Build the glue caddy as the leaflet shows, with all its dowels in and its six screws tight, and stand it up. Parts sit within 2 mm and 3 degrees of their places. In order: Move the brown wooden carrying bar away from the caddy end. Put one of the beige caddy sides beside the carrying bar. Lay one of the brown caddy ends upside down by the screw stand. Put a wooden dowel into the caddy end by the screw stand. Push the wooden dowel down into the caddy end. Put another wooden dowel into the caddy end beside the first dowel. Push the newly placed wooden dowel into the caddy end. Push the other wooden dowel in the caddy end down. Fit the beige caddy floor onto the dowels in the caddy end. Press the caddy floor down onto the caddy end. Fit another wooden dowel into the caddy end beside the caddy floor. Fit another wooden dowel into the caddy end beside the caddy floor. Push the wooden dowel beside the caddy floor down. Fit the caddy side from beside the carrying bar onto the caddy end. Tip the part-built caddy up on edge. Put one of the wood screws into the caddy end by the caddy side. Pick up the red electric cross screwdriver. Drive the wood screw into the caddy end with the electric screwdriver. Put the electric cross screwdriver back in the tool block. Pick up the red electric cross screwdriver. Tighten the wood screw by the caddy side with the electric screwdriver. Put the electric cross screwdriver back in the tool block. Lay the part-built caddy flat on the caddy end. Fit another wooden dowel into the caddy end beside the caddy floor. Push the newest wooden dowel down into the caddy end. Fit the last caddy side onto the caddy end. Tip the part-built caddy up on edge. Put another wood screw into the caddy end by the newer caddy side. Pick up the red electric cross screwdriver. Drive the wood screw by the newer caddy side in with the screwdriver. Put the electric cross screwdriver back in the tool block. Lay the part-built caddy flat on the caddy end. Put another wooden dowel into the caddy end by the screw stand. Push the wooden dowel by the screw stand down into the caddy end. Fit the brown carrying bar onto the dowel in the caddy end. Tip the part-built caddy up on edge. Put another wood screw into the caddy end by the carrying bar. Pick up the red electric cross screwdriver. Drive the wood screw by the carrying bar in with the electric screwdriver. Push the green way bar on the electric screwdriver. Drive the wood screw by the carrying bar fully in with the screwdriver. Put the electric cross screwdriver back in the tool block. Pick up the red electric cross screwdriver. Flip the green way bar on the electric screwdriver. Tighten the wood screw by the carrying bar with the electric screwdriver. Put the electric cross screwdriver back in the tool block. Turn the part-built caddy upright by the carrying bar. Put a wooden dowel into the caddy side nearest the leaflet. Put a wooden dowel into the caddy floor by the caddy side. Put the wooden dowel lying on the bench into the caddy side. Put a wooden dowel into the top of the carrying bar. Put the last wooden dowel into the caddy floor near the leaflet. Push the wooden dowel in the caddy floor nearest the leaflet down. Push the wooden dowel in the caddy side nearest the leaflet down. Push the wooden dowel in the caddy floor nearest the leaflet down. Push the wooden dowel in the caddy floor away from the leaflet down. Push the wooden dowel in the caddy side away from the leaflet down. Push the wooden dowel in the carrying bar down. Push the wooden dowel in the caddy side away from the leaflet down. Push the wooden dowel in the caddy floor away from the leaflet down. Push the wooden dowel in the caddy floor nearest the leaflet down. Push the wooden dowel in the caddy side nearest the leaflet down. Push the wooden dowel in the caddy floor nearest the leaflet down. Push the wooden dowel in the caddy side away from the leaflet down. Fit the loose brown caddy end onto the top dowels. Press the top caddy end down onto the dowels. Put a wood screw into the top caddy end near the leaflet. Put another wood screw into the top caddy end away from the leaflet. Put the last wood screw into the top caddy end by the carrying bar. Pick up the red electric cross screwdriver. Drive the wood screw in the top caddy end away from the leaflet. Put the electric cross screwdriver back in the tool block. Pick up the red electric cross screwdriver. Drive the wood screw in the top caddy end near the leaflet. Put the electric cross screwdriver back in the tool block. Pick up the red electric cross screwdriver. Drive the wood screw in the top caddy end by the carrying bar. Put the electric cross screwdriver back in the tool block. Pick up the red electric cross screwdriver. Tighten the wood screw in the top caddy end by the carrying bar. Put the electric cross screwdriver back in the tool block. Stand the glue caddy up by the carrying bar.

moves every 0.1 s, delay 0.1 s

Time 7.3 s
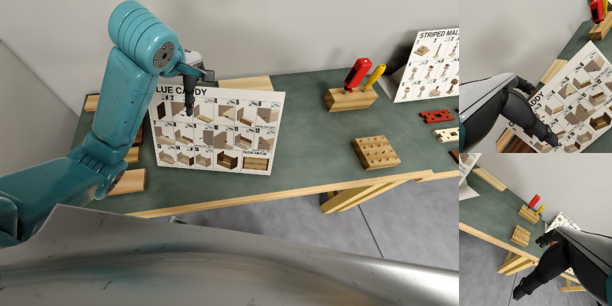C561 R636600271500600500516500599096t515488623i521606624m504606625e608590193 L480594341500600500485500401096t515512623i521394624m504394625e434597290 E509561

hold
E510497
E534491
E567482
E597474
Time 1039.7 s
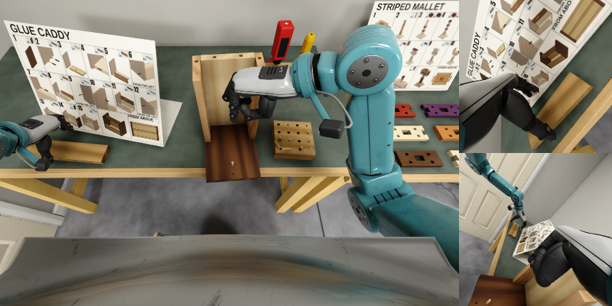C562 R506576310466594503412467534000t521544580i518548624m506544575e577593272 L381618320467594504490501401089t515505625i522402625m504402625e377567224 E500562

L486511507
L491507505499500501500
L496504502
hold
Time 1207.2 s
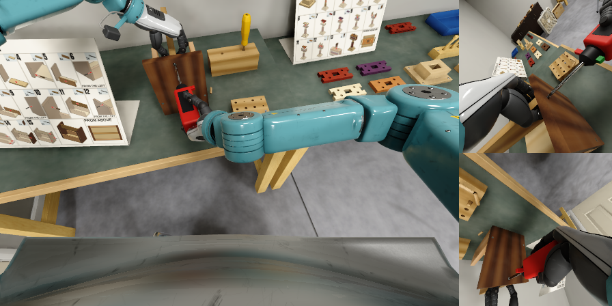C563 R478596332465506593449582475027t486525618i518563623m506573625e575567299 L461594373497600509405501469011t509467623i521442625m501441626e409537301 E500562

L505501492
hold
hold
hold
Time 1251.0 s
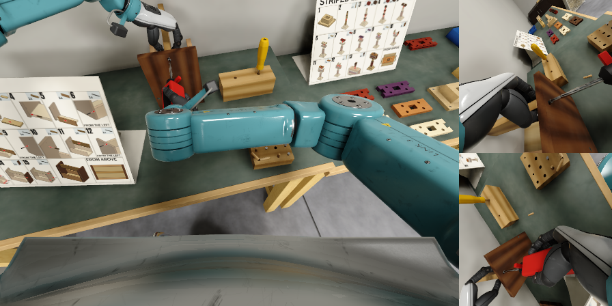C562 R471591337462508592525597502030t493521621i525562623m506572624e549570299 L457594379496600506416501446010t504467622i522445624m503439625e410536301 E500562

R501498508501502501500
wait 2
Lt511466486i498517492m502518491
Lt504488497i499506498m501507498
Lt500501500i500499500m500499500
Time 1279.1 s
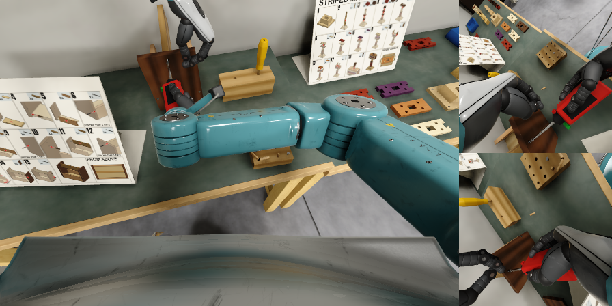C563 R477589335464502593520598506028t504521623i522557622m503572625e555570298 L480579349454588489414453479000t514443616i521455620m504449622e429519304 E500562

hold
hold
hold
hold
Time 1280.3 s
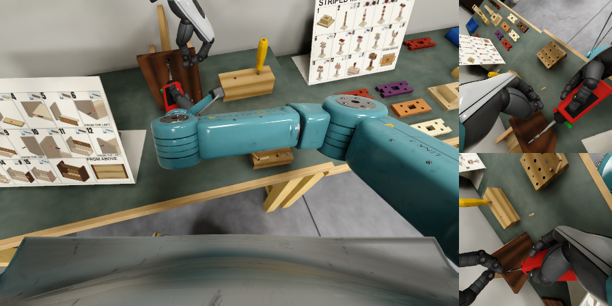C563 R477590334463503593521598505028t504521623i522557622m503572625e555571298 L480579349454588489414453479000t514443616i521455620m504449622e429519304 E500562

hold
hold
hold
hold
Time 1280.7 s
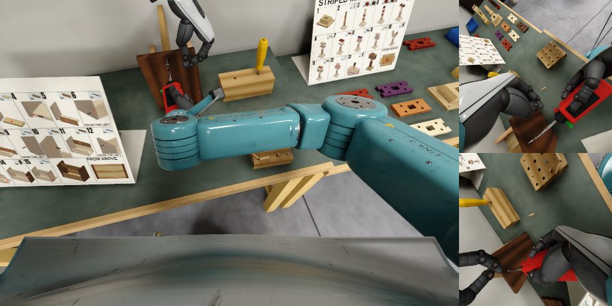C562 R477590334463503593521598505028t503521623i522556622m503572625e555571298 L480579349454588489414453479000t514443616i521455620m504449622e429519305 E500562

hold
hold
hold
hold
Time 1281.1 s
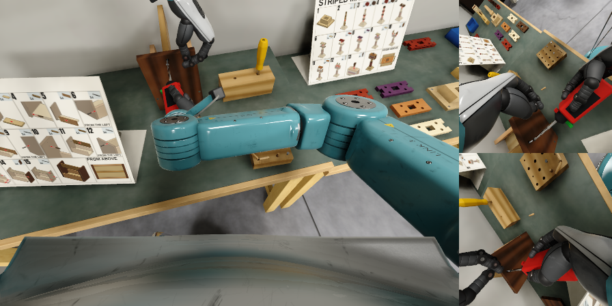C562 R477589334463502593521598506028t503521623i522556622m503572625e555571298 L480579349454588489414453479000t514443616i521455620m504449622e429519304 E500562

hold
hold
hold
hold
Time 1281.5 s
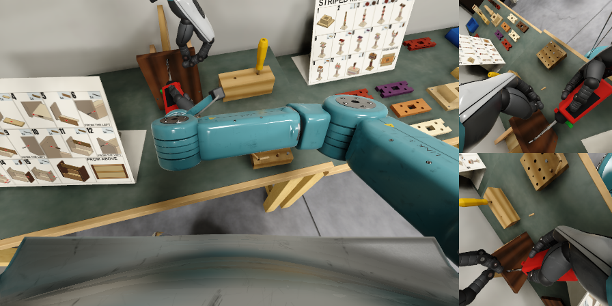C562 R477589334463502593521598506027t504521623i521555621m503572625e555570298 L480579349454588489414453479000t514443616i521455620m504449622e429519304 E500562

hold
hold
hold
hold
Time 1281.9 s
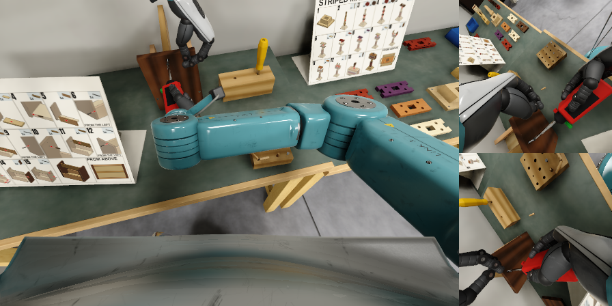C563 R477589334463502593520598506027t505521623i521555621m503572625e555570298 L480579349454588489414453479000t514443616i521455620m504449622e429519304 E500562

hold
hold
hold
hold
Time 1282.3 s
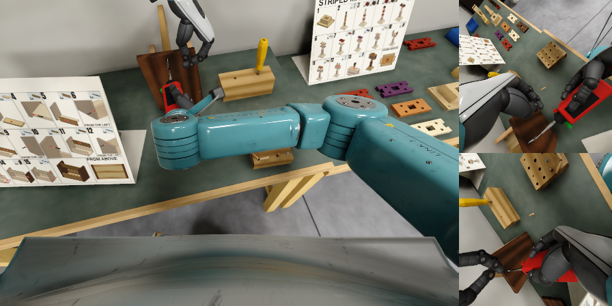C563 R477589334463502593520598506027t505521623i521555621m504572625e555570298 L480579349454588489414453479000t514443616i521455620m504449622e429519304 E500562

hold
hold
hold
hold
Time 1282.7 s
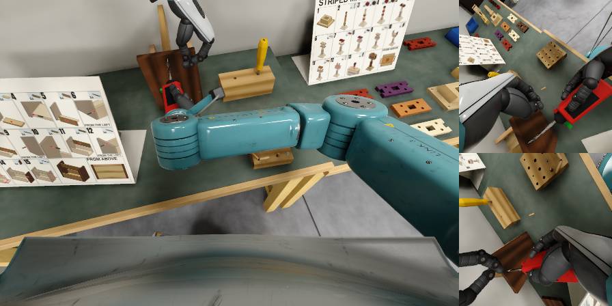C563 R477589334463502593520598506027t506521623i521555621m504571625e555570298 L480579349454588489414453479000t514443616i521455620m504449622e429519304 E500562

hold
hold
hold
hold
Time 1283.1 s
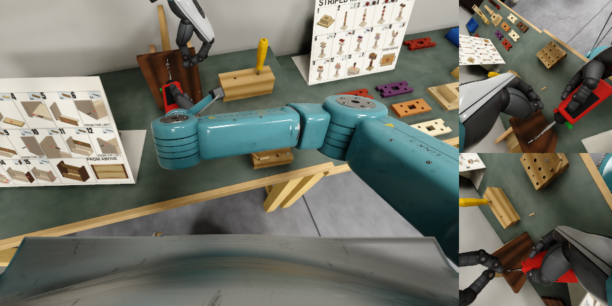C563 R477589334463502593520598506027t506520623i521555621m504571625e555570298 L480579349454588489414453479000t514443616i521455620m504449622e429519304 E500562

hold
hold
hold
hold
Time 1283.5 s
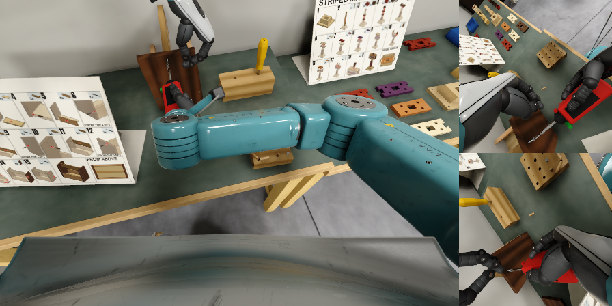C563 R477589334463502593520598506027t507520623i521554621m504571625e555570298 L480579349454588489414453479000t514443616i521455620m504449622e429519304 E500562

hold
hold
hold
hold
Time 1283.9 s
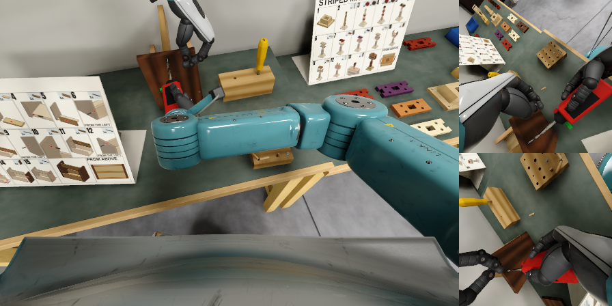C563 R477589334463502593520598506027t507520623i521554621m504571624e555570298 L480579349454588489414453479000t514443616i521455620m504449622e429519304 E500562

hold
hold
hold
hold
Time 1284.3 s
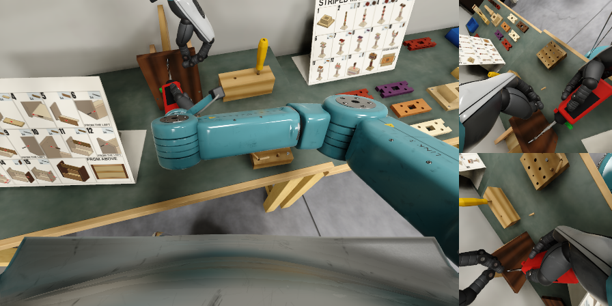C563 R477589334463502593520598506027t508520623i521554621m504571624e555570298 L480579349454588489414453479000t514443616i521455620m504449622e429519304 E500562

hold
hold
hold
hold
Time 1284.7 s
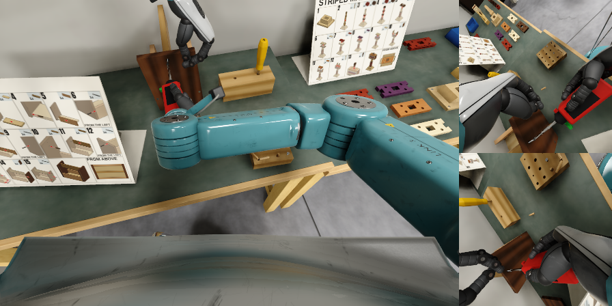C563 R477589334463502593520598506027t508520623i521554621m504571624e555570298 L480579349454588489414453479000t514443616i521455620m504449622e429519304 E500562

hold
hold
hold
hold
